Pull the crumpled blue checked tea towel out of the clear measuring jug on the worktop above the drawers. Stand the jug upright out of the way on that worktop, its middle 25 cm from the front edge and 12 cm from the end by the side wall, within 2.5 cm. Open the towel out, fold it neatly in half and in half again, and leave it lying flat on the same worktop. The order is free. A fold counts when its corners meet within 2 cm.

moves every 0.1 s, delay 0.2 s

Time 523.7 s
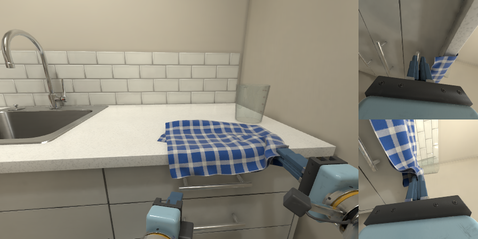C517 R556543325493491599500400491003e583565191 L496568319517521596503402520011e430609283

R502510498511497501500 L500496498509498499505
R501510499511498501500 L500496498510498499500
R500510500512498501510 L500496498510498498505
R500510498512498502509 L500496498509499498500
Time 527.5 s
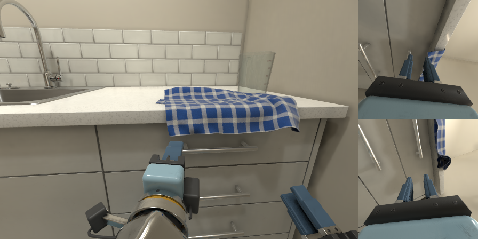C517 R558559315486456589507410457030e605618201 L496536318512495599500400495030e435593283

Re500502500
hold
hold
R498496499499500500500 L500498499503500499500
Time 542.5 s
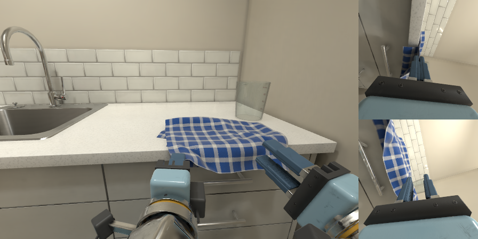C517 R539535315467476591508403477030e581563186 L497541318508500600500400500002e435593280

Re485486494
Re489491496
hold
hold
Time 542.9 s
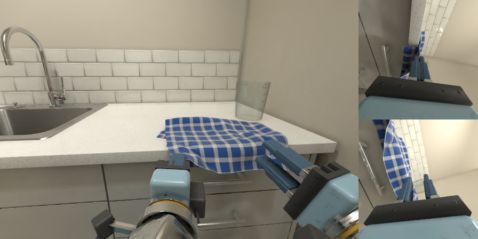C517 R539535315467476591508403477030e576558184 L497541318508500600500400500002e435593280

hold
R499499499500500500503
R498500499501500500500 L500499499499501500500
R496503499502500500507 L500498500498503501500
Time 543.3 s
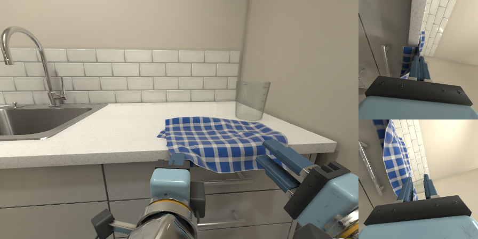C517 R539535315467476591508403477033e576558184 L497541318508500600500400500002e435593280

R492507498503500501500e489491498 L500497500496505501500
R489510498505500502508e485489499 L499497501494506501500
R487511497506500502500 L499498501493506501500
R487512497506500502508 L500498501493507501500
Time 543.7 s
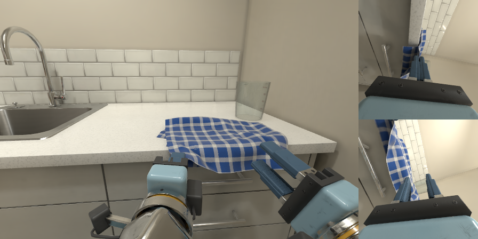C517 R536538314468472590510404473048e572555183 L497541318514505599501400505002e435593281

R487513497506501502500 L500497500493507501500
R487513497507501502507 L500496501493507501500
R486511498507501503500 L500496501493508502500
R486510500507500503506 L500497502493508502500e501497502
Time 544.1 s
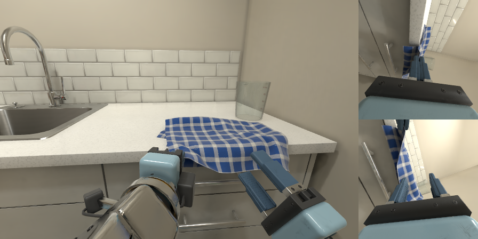C517 R531543313469463588512407465063e569553185 L497540319523515596504401515002e436592284

R484508501507499503500 L500498502493508502500
R485508501507499503505 L500497501493508502500e501497496
R484506501508499503500 L500497501493508503500
R484506501508499502506 L499497501493508503500
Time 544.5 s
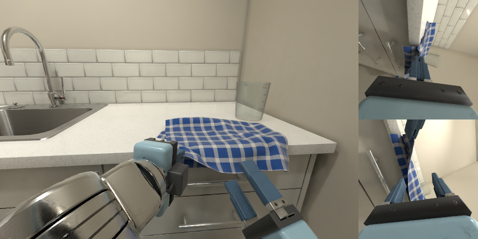C517 R525548314470453583516412456074e569555192 L497540320534526591509403524002e436591285

R485506503507500502500 L500498502494507503500e502496503
R486505503506500502500 L500498502495506503500e501496498
R488503503505499502500 L500497501496505502500e501497495
R490501504504499501500 L500498500497503501500
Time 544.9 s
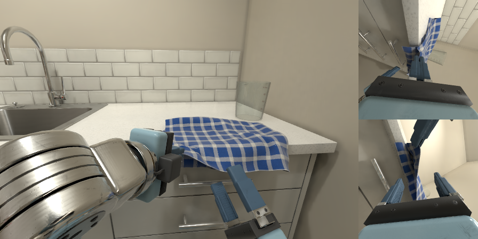C517 R519550315472444578519417448080e570558201 L496539321541535584516406531002e437589285

R492500505502500501500 Le500500495
R493499505
R496499504
R498498502 L500498499500501500500
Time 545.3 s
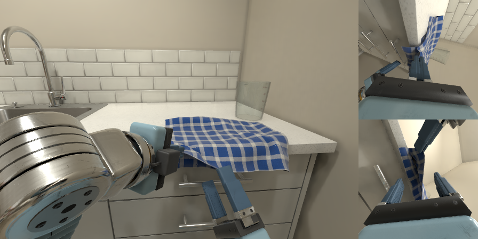C517 R515551317472441576520419445080e569560206 L496539321543537582517407533002e437588283

R499498500
hold
R500499499
hold
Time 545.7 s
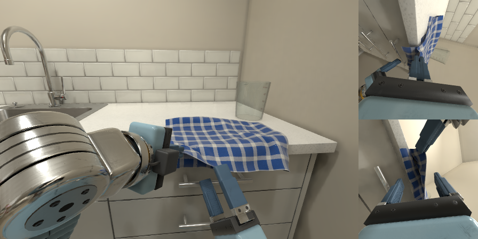C517 R514551318472441576520419445080e568560207 L496539321544537582518407533002e437588284

hold
L500498501500499500500
L500497504501499500500
L499495508501498500500
L499494510502498500500
L499494511502497499500
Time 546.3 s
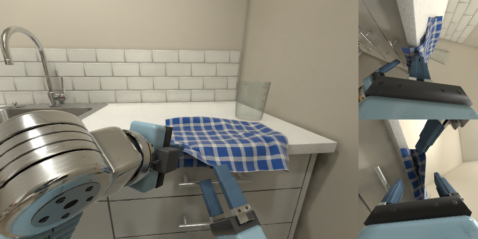C517 R514551318472441576520419445080e568560207 L496538323543537583517407533002e438588284

L499494511
L499494509501498499500
L500495506
L500497503501499500500
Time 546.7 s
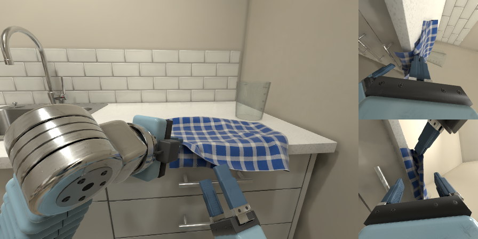C517 R514551318472441576520419445080e568560207 L496536328541535584515406531002e438587285

hold
hold
hold
L500496499500499500500
L501491499
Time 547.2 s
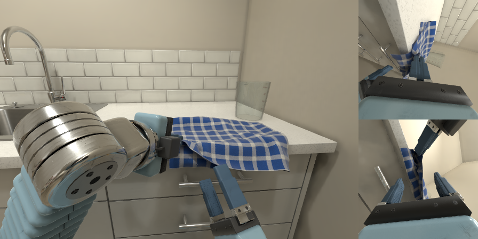C517 R514551318472441576520419445080e568560207 L496536329540534585515406531002e438587285

L502485499500498500500
L503480500500498500500
L503476500500497500500
R500499500500500500496 L504474502500497500500e512478490
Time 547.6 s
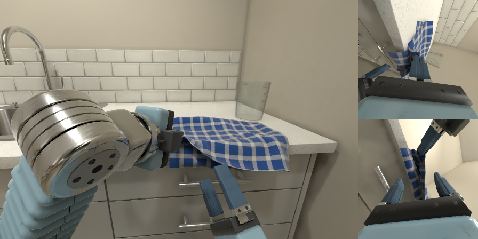C517 R514551318472441576520419445080e568560207 L496531329538534586514406531002e440582284

R499499501500501500500 L507474504501497500500e514478491
R499500501500502500491 L510473507501497500500
R499500502500502500500 L514472510501497500500
R498500502500502500494 L516471512501497500500
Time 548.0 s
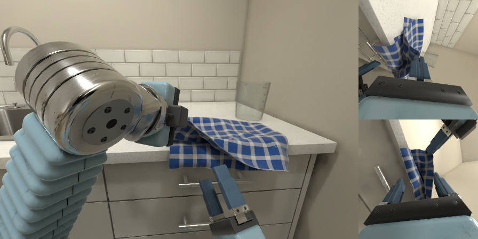C517 R514551318473441576519419445070e568560208 L499521331535535587513406532002e446573281

R498501503500503500500 L516474513500497500500
R498501503500503500494 L516477513500497500500
R498500504500503500500 L516480514501497499500
R498500504500502500493 L515483514501497500500
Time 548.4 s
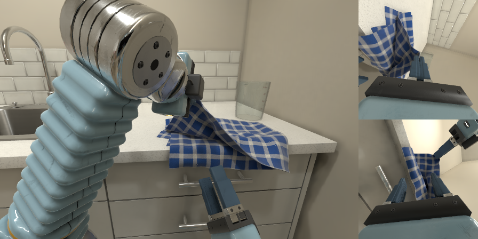C517 R513552320476441577517419444058e567560210 L505511336531535588512406533002e455563281

R498500504500502500500 L514487513501498500500
R499500503500502500500 L513488512501498500500
R499500502 L510491510
R499500501500501500500 L507494506
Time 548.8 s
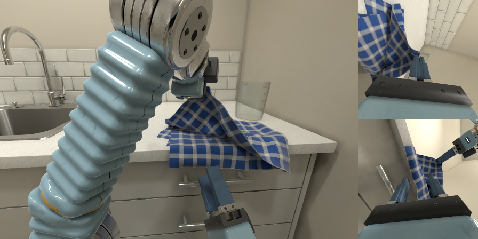C517 R513552322478441578516419444051e565560211 L511506342528534590511406533002e462558283

R499499501 L503496502
hold
L500498499
R500499499
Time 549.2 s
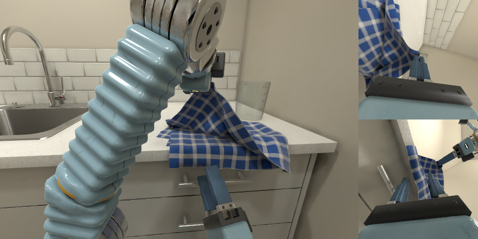C517 R513553322479441578515419444051e565560212 L513504344528534590510406532002e464556284

hold
R500499500500500500497
R499498502
R499497504500499500497
R499496505
R499496505500499500497
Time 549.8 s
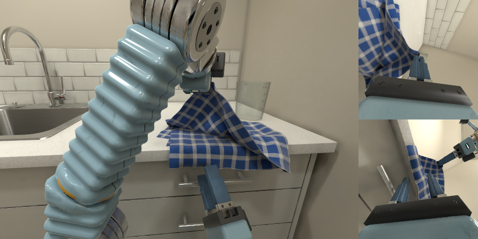C517 R512552323478442578516419444045e565561213 L513504344528534590510406532002e464556284

R499496505
R499495505500499500496
R499493504
R499492501
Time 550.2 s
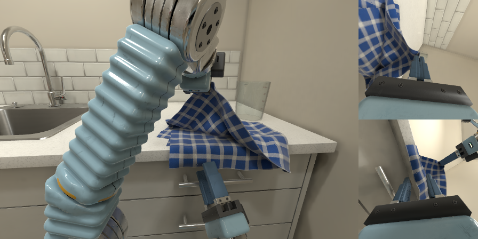C517 R512551326477442578516419444038e564561214 L513504344528534590510406532002e464556284

R499491500
R500491500
R500492499
R500492498500500500497
